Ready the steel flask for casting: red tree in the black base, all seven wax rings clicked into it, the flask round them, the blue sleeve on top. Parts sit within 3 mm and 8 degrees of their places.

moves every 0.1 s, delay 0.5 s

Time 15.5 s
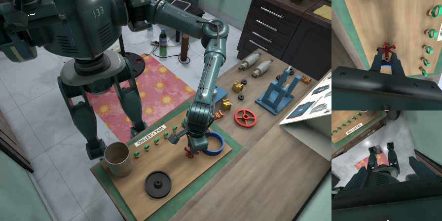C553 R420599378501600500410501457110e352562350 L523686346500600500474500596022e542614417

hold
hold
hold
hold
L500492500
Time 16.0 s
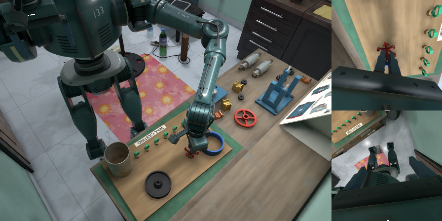C553 R420599378501600500410501457110e352563350 L523686346500600500474500596009e542614417

L499484499500501500500
L494479495500502500500
L487479489500504500500
L475486477500507500500
L464494468500510500500
L458498462500511500500e466500460
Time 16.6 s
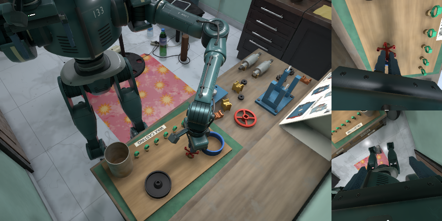C553 R420599378501600501410501457110e352563350 L523682346500600500474500597009e542613417

L459499462500511500500e462498462
L462498465500511500500
L467499470500510500500
L474500476499508500500
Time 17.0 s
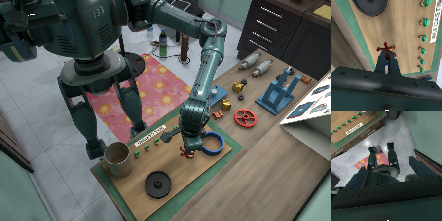C553 R420599378501600500410501457110e352563350 L514676337500600500484500599009e536611409

L481502482499505500500
L489504490499503500500
L496507496
L500505499
